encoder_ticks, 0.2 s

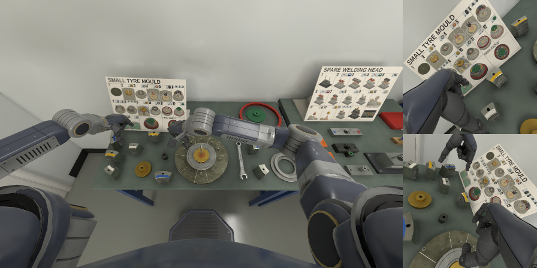R joints 15 61 -86 97 45 -64 37, 426 100 169, -7 6 -100, 69 72 -1, 29, tips 16 16 107, 16 78 107, 6 44 74, -10 40 66, -21 39 60. L joints 82 86 -108 104 68 -38 22, 473 342 172, 0 0 -100, -99 17 0, 63, tips 15 8 124, 15 -97 126, 6 -43 74, -10 -40 66, -21 -39 59. Torso joints 705. Base. Head 0 56. Camera 105 2 704, 56 0 -83, 0 -100 0
2223,2744,1074,3149,2557,1320,2470,29,16,16,107,16,78,107,6,44,74,-10,40,66,-21,39,60,2980,3030,821,3229,2826,1617,2295,63,15,8,124,15,-97,126,6,-43,74,-10,-40,66,-21,-39,59,705,0,0,2048,2049,2682

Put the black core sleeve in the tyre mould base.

2117,2787,1094,3130,2495,1237,2589,30,16,16,107,16,78,107,6,44,74,-10,41,65,-21,39,60,2980,3031,822,3231,2826,1616,2297,63,14,8,124,15,-101,125,6,-43,73,-10,-40,66,-21,-39,60,704,0,0,2048,2049,2682
